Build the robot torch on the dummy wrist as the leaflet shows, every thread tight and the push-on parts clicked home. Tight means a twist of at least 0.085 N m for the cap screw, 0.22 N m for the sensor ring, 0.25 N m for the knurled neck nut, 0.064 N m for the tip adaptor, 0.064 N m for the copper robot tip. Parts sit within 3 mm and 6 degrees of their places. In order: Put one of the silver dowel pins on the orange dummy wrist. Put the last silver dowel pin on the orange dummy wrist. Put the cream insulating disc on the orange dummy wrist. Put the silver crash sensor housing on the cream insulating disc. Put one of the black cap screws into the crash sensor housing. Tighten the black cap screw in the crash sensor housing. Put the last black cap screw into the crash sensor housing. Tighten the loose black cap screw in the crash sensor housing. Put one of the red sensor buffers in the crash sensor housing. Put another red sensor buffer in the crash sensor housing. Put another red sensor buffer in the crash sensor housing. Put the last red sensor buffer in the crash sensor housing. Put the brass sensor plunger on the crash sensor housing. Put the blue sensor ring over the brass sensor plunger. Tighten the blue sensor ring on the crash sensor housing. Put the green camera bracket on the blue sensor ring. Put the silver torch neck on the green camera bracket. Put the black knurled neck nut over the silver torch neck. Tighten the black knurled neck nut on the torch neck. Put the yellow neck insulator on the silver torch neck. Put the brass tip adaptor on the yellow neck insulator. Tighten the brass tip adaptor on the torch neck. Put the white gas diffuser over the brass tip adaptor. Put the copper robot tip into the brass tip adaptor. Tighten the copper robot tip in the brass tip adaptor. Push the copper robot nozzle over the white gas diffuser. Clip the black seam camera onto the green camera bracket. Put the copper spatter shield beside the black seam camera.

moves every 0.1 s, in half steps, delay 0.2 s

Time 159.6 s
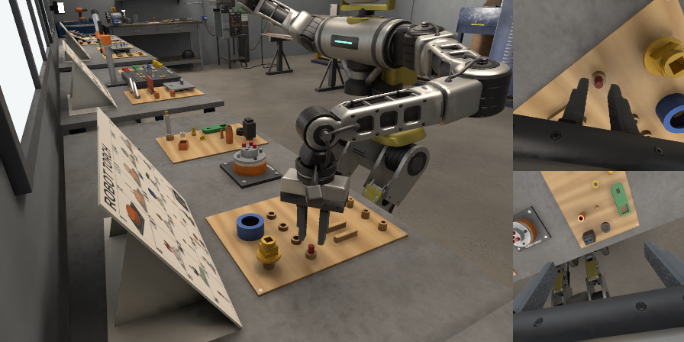C527 R473530550500600500471500596110e497504611 L523606381500600500409500541026e593540396

L502526501
L499516502
hold
L500500500
L502500501500498500474
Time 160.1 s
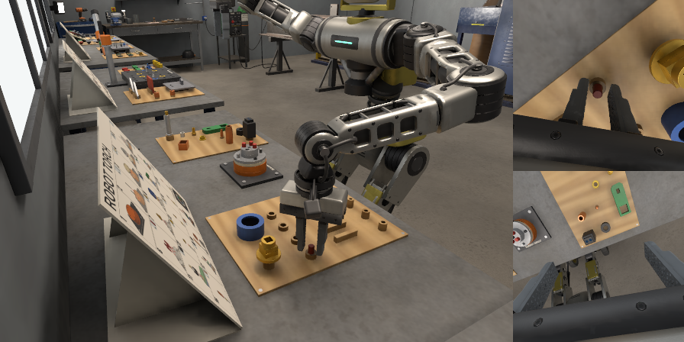C527 R473530550500600500471500596110e497504611 L523612382500600500409500541026e592542397

hold
L500500500
hold
hold
hold
L500480500
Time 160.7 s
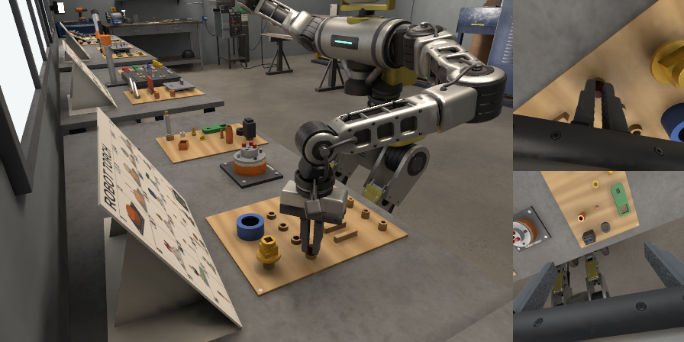C527 R473531550500600500471500596110e497504611 L523612382500600500408500540010e592542397

L497460505
L487458536
L477468570
L469474593501498498500e476490503
L465478604e468492505
